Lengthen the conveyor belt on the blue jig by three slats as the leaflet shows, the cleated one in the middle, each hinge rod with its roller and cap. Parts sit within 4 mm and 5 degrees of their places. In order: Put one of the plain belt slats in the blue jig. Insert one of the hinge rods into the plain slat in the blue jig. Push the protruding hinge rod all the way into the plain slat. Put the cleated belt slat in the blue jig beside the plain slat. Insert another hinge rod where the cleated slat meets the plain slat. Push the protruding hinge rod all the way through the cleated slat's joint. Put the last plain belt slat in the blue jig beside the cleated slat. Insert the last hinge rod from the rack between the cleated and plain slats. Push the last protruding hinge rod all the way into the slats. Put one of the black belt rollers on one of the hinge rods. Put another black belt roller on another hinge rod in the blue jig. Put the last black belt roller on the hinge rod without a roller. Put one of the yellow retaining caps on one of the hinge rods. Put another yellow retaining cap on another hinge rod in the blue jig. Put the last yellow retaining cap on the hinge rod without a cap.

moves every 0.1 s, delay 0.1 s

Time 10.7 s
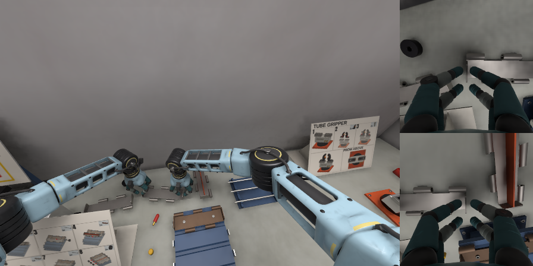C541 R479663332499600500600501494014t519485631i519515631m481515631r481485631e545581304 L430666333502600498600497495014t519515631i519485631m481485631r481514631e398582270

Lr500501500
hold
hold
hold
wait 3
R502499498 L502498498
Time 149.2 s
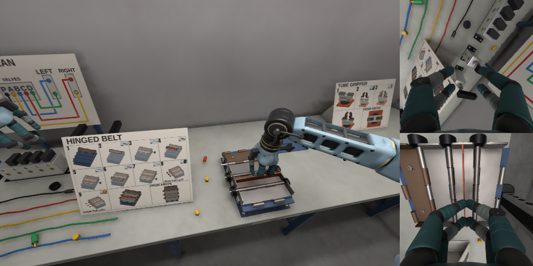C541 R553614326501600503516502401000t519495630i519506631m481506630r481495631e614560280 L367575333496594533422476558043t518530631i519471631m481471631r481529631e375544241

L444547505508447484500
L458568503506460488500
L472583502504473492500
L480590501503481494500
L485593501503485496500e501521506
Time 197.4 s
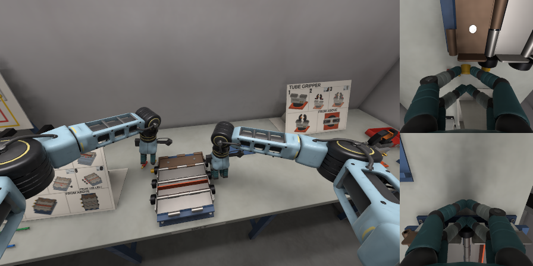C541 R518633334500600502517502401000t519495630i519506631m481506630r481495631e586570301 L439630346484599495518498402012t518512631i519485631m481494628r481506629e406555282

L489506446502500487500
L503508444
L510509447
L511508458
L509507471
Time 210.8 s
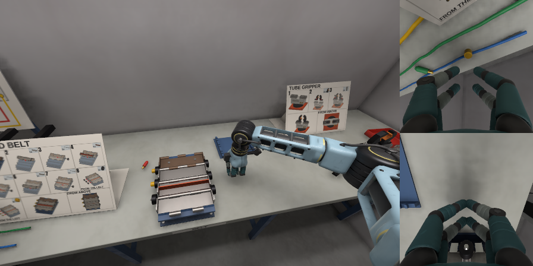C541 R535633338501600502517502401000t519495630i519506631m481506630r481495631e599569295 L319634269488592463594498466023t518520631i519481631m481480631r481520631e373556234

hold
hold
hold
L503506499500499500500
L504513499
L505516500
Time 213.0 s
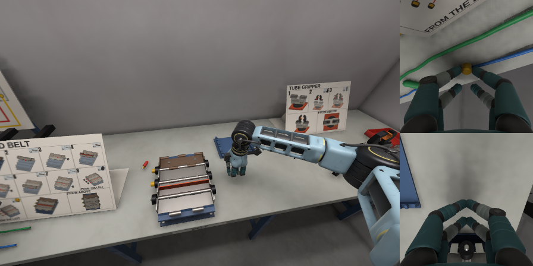C541 R535633338501600502516502401000t519495630i519506631m481506630r481495631e598569295 L320645270489592463594498466016t518516631i519484631m481485631r481515631e374560240

Li500499500m500505500r500495500
Lt500497499i500506498m500504498r500496498
Lt500492498i500512496m500508496r500493496
Lt500490497i500515495m500510495r500490495
hold
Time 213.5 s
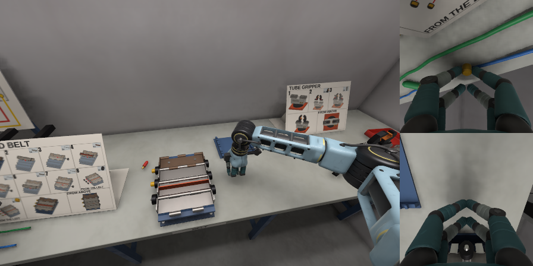C541 R535633338501600502516502401000t519495630i519506631m481506630r481495631e599569295 L320645270489592463594498466013t518515631i519486631m481493629r481507629e374560240

hold
L501498499t500496499i500507498m500503499r500497499
L501497499t500501500i500499500m500499500r500501500
Lt500502500i500498500m500498500r500503500
L501497499t500504500i500496500m500496500r500504500
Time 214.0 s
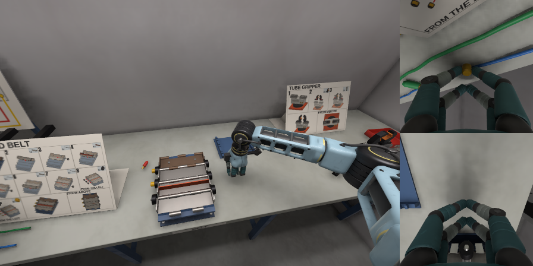C541 R535633338501600502516502401000t519495630i519506631m481506630r481495631e598569295 L320645270489592463594498466016t518516631i519484632m481493629r481508629e374560239

Lt500504500i500496499m500496500r500504500
Lt500502500m500493501r500506501
Lm500492501r500507501
Li500499500m500493501r500507501
Lm500495501r500505501
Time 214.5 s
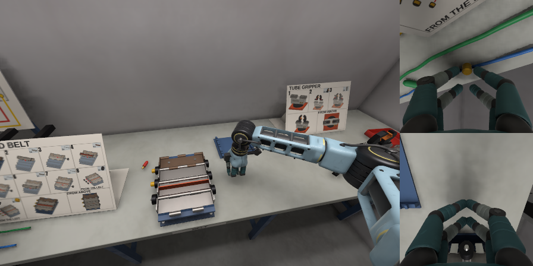C541 R535633338501600502516502401000t519495630i519506631m481506630r481495631e598569295 L320644270489592463594498466023t518520631i519481631m481484630r481516630e374560239

Lm500497501r500503501
Lr500502501
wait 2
L501499498
L501500497t500495500i500504500m500504500r500496500
hold
L501500497t500495500i500505500m500504500r500496500
L501500498t500495500i500505500m500504500r500496500
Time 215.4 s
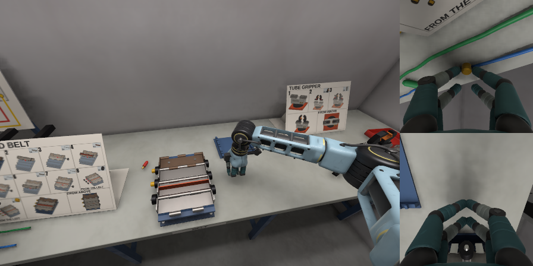C541 R535633338501600502517502401000t519495630i519506631m481506630r481495631e598569295 L320644269489592463594498466017t518516631i519483631m481484631r481516631e374560239

Lt500501500i500499500m500504500r500496500
Li500499500m500504500r500496500
Lt500499499i500502499m500502500r500498500
Lt500494499i500508498m500504499r500497499
Lt500491497i500512496m500508496r500492496
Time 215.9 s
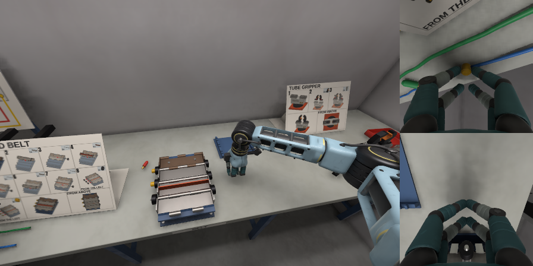C541 R535633338501600502516502401000t519495630i519506631m481506630r481495631e598569295 L319645269489592463594498466016t518515631i519483631m481489631r481511631e374560239

Lt500490497i500515495m500510495r500490495
hold
hold
R493500486 L503485500500501501500r500494498
R484500471 L508470502
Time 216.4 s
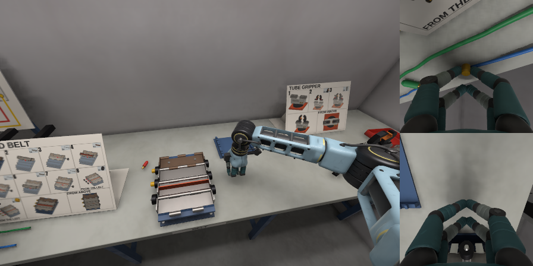C541 R535633337501600502516502401000t519495630i519506631m481506630r481495631e598569295 L320644269489592462594498466012t518513631i519485631m481494628r481506628e374560239

R475500455 L523452508500503500500
R471500447 L540441515500505499500
R472500455 L554434522501508498500
R476500468 L562432526501509498500
R484500484 L565432527501509498500
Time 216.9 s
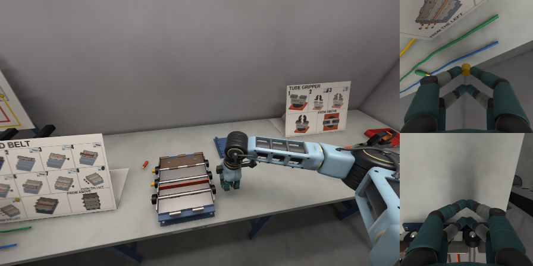C541 R525633322501600503516503401000t519495630i519506631m481506630r481495631e597571296 L333624276487593465591498459012t518513631i519485631m481494628r481506629e372555227

L565434527500509498500
L564434526500509498500
L564435526500509498500
L565437529501510497500
L568442533501511497500
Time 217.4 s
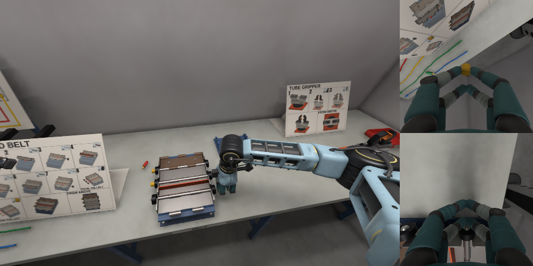C541 R523633320501600502516502401000t519495630i519506631m481506630r481495631e595571297 L357599286484593468585497448012t518513631i519485631m481494628r481506629e372551228

L572455537501513497500
L577469541501515497500
L581484544501517497500
L583494547501518497500e521479554
L585499549501519497500e528479559
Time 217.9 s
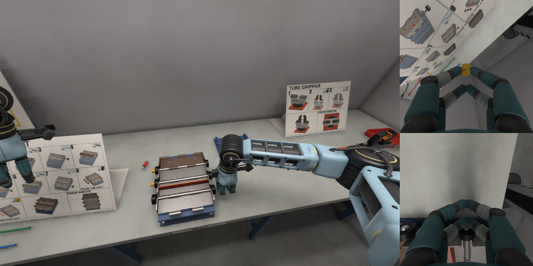C541 R522633320501600502516502401000t519495630i519506631m481506630r481495631e595571297 L384587303481594473574496432012t518513631i519485631m481494628r481506629e376543244

L586500549502519497500
L586501548502519497500
L586502548502520498500
L584506548502520498500
L581513549502521498500
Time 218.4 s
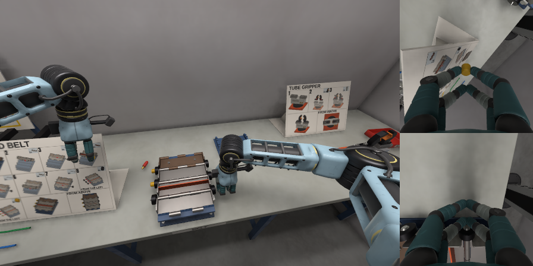C541 R522633320501600502516502401000t519495630i519506631m481506630r481495631e595571297 L415588322476595480554496416012t518513631i519485631m481494628r481506629e391537267

L573528548502521499500
L564544547502521499500
L554559544502521499500
L545567541502520500500
L537566535502518500500
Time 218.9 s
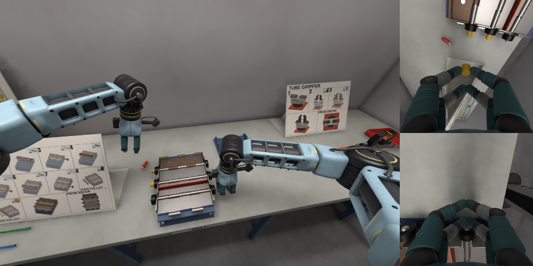C541 R522633320501600502516502401000t519495630i519506631m481506630r481495631e595571297 L438604341472595487530496405012t518513631i519485631m481494628r481506629e411544284

L530560528502515500500
L521547518
R500499498 L512535510502506500500
L506522504
L503513501
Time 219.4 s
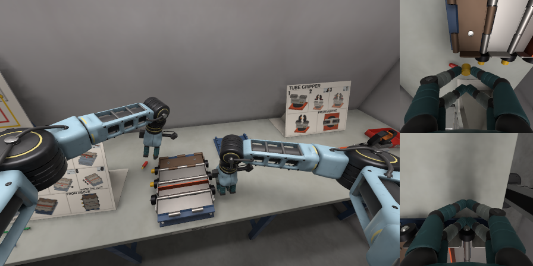C541 R522633319501600502516502401000t519495630i519506631m481506630r481495631e595571296 L445621349470595492518497402012t518513631i519485631m481494628r481506629e422553289

L502507499
hold
hold
hold
hold
hold
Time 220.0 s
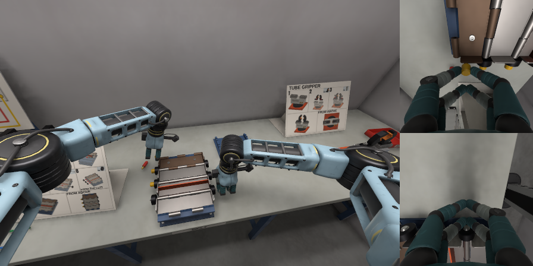C541 R522633319501600502516502401000t519495630i519506631m481506630r481495631e595571296 L446623349471595493517498402012t518513631i519485631m481494628r481506629e423554289

hold
R499499499 L498500498
R498499499 L497500498
hold
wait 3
R498500498 L500501499500500499500
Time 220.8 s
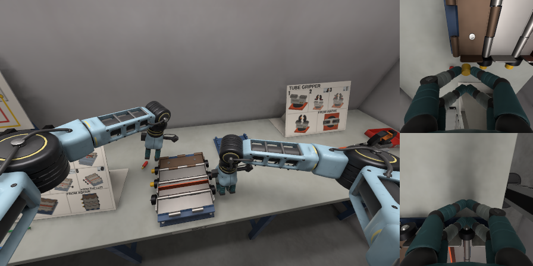C541 R522633319501600502516502401000t519495630i519506631m481506630r481495631e595571297 L446623349471595493517498402012t518513631i519485631m481494628r481506629e422554289

R496499498 L499503500
R494499497 L499505500
R493499498 L498506500
R495499498 L497506499501500500500
L497506498
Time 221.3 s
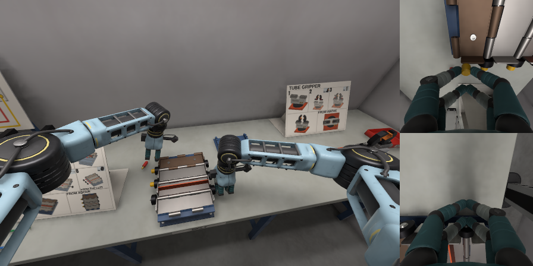C541 R520633319501600502517502401000t519495630i519506631m481506630r481495631e593572298 L445625349471596493517497402012t518513631i519485631m481494628r481506629e422555289

L497507498
L498509498
L499509499
L500508499
L500506499
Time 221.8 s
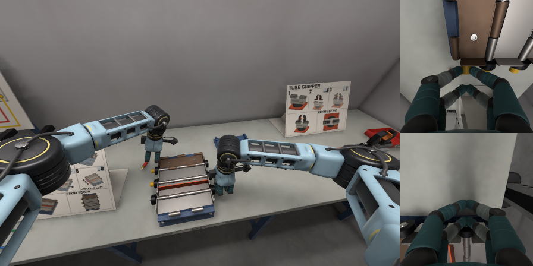C541 R520633319501600502517502401000t519495630i519506631m481506630r481495631e593572298 L445628349471596493517498402009t518512631i519487631m481494628r481506629e422556289

L501504498
L501503498
L499502498500500498500
L487501495501500492500m500505498r500495498e479497494
L474501489502500484500t501492497i500513494m500507497r500494497
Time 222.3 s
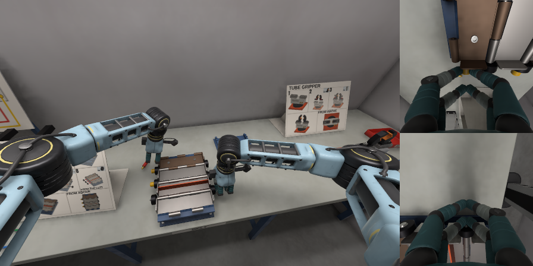C541 R520633319501600502517502401000t519495630i519506631m481506630r481495631e593572298 L444630349473596493517498401009t518512631i519487631m481494628r481506629e421557288

L465501474504500479500t501493497i500511495m500505498r500496498
L466501458504500476500t500492497i500512495m500506498r500494498
L478502444503500482500i500513495m500507497r500494497
L493503437
L504505433
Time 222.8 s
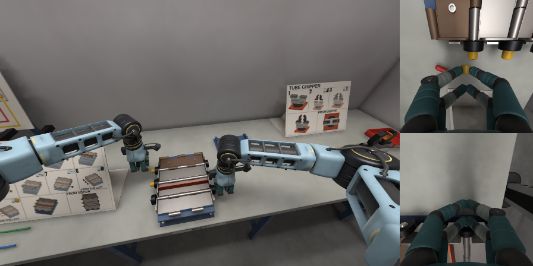C541 R521633319501600502516502401000t519495630i519506631m481506630r481495631e594572298 L436631335497600498516499401009t518512631i519487631m481494629r481506629e396555275

L509506433
L510508433
L511508437499500499500e479501477
L511508450e486501484
L511506465e494500492
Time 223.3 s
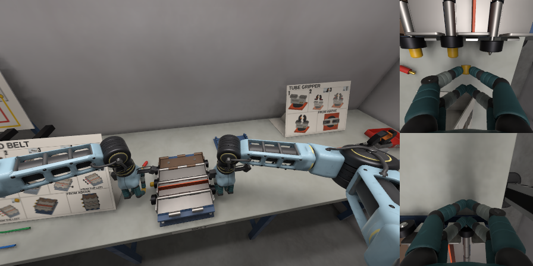C541 R520633319501600502516502401000t519495630i519506631m481506630r481495631e593572298 L440634312498600499516499401009t518512631i519487631m481494629r481506628e385556264

L508505479
L506504488
hold
hold
hold
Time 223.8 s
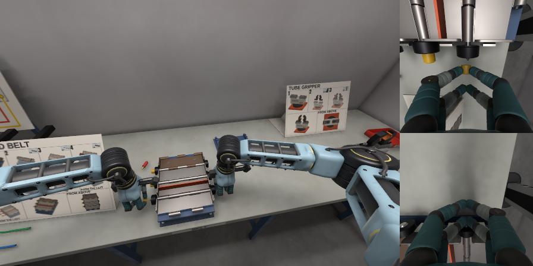C541 R520633319501600502516502401000t519495630i519506631m481506630r481495631e593572298 L442636306499600498516498401009t518511631i519487631m481494629r481506628e385556263

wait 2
L501499499t500488495i500518492m500512494r500488494
L503497499t500486494i500521490m500515492r500485492
L505496499500499500500i500522490m500515492
L506496499i500522489m500515492r500485492
L507497499
L507498499
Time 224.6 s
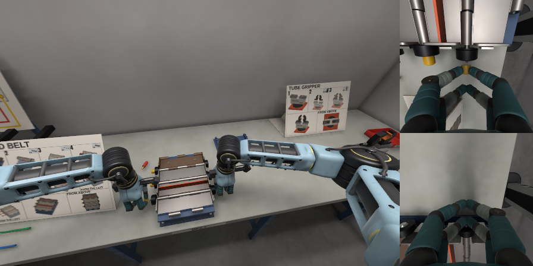C541 R520633319501600502516502401000t519495630i519506631m481506630r481495631e593572298 L444635306499600497517498401007t518511630i519488631m481495628r481506628e386556265

L507499500
L507501500
L508503500
L509503500
R500500499 L497499499t501491496i500514493m500516492r500484492
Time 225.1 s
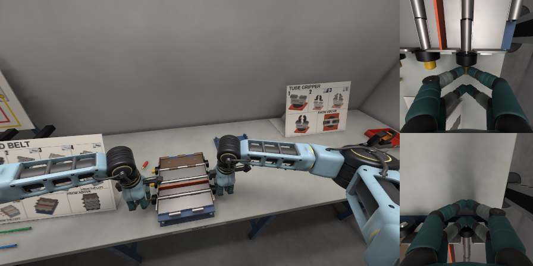C541 R520633319501600502516502401000t519495630i519506631m481506630r481495631e593572298 L447635307498600497517498402000t518505628i519496627m481495628r481506628e387556267

L494498498500500500500t501495498i500508497m500511495r500489495
Lt500496499i500506498m500509496r500491496
Lt500497499i500505498m500507497r500493497
L499499499t500495498i500507497m500509496r500491496
Lt500493497i500509496m500511495r500489495
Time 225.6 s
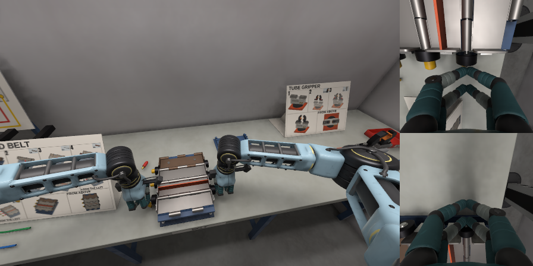C541 R520633319501600502517502401000t519495630i519506631m481506630r481495631e593572298 L445635307498600497517498402000t518507629i519495628m481494629r481506629e386556266

hold
Lt500497499i500504498m500506497r500494497
L499500498t500507501i500494501m500495501r500505501
L498499498t500513502i500486503m500486502r500513502
L498497498t500513501i500486502m500486502r500514502
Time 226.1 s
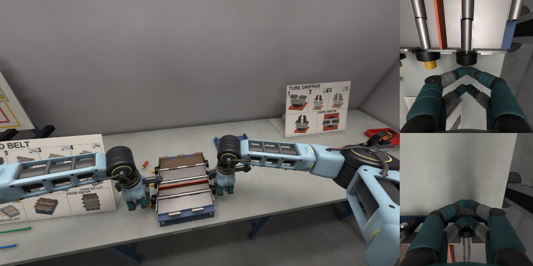C541 R520633319501600502516502401000t519495630i519506631m481506630r481495631e593572298 L445635306498600497517498402002t518510630i519492629m481492630r481508629e386556265

L496493499
L494488499
L493483499
L492481498
L494484498
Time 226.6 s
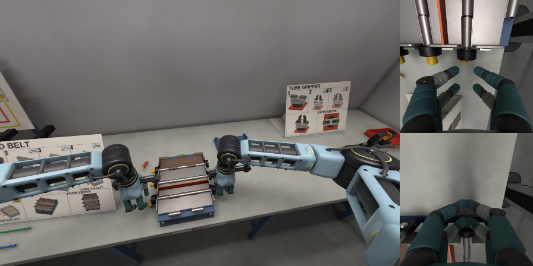C541 R520633319501600502516502401000t519495630i519506631m481506630r481495631e593572298 L444631306498600498517498402025t518521631i519480631m481480631r481521631e385554263

L496488498
hold
L499496499
hold
hold
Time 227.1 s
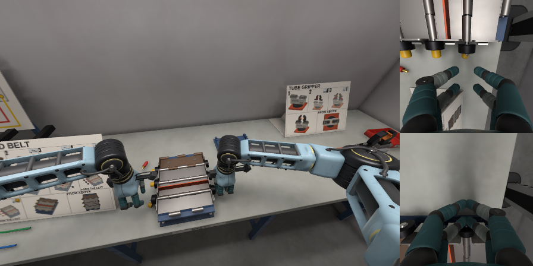C541 R520633319501600502516502401000t519495630i519506631m481506630r481495631e593572298 L442627306498600497517498402025t518521631i519480631m481480631r481521631e384553262

hold
L494509502507512496500t500497500i500502500m500503500r500497500
L489519506514524491500t500497499i500504499m500506498r500494498
L485530508520534489500t500498500i500502500m500502500r500498500
L485536508523536489500t500498500i500504499m500505499r500495499
L491532506518528492500t500502501i500499501m500499501r500501501
